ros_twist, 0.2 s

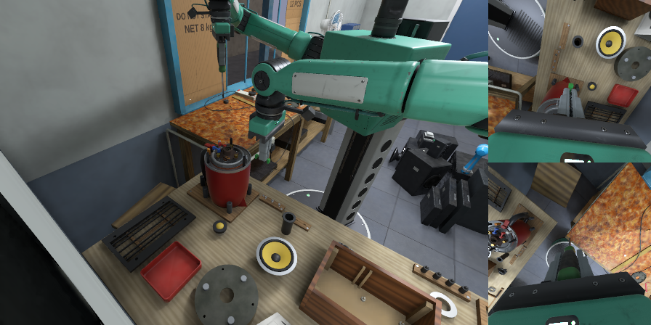R 498 -295 402, 0 0 -100, -26 -97 0, 29. L 549 111 252, 0 0 -100, 86 51 0, 3. Base. Camera 837 516 602, -39 -69 -61, -88 46 4

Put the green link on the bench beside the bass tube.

right_twist: {linear: {x: -0.001, y: 0.003, z: 0.001}, angular: {x: 0.00, y: 0.00, z: 0.00}}
right_gripper: {position: 0.000}
left_twist: {linear: {x: -0.033, y: 0.141, z: -0.150}, angular: {x: 0.00, y: -0.01, z: 0.15}}
left_gripper: {position: 0.000}
cmd_vel: {linear: {x: 0.000, y: 0.000}, angular: {z: 0.00}}
